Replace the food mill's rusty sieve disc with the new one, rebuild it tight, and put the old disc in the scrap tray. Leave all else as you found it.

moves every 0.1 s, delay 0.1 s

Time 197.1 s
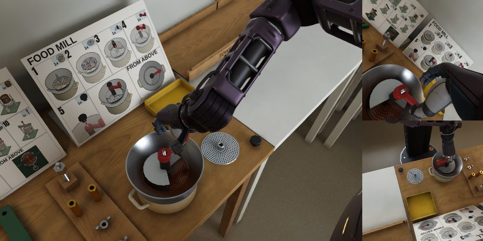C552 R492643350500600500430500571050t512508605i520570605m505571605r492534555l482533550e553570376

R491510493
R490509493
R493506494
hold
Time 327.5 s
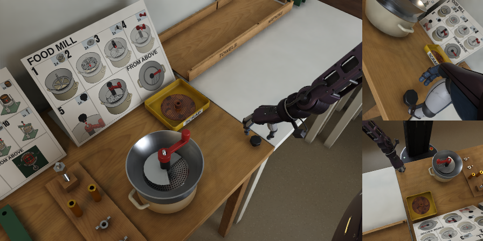C552 R555685383499600499407499536050t513508604i520570606m505571605r492534555l482532550e610583374

hold
hold
R499500499
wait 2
R500503499
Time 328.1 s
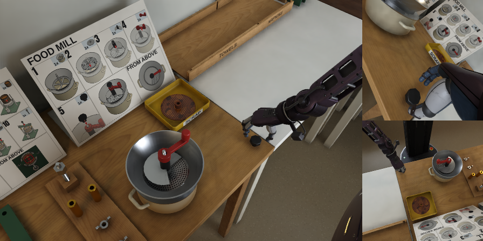C552 R555687383499600499407499536050t513508604i520570606m505571605r492534555l482532550e610584373

R500507500500502500500
R500510500
R499511500500503500500
R499511500e493508498
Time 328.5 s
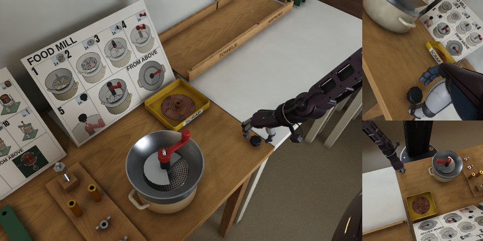C552 R556690383499600499407499538050t513508604i520570606m505571605r492534555l482532550e610587372

R500509500501503499500e494507498
R500506500e496504499
R500502499500501500500
hold
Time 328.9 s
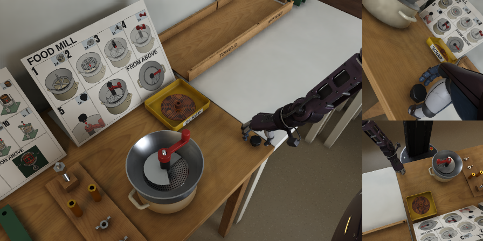C552 R556693383499600500409500540050t513508604i520570606m505571605r492534555l482532550e607590371

R500499499500500500500
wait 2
R498500499t500506500i500495500m501496501
hold
Ri500495500m500495500
